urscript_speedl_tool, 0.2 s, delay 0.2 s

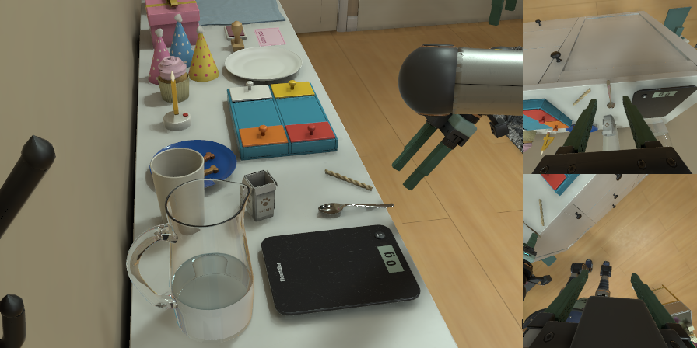R 444 406 1089, 0 100 0, 59 0 81, 80. L 241 606 854, -57 82 -9, 16 0 -99, 48. Camera 679, -1 58 82, 100 1 0

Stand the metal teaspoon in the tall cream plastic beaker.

speedl(in_tool([0.000, 0.000, 0.000, 0.00, 0.00, 0.00]), a=5) # right
rq_move(0) # right
speedl(in_tool([0.034, -0.003, 0.062, 0.02, 0.00, 0.03]), a=5) # left
rq_move(160) # left
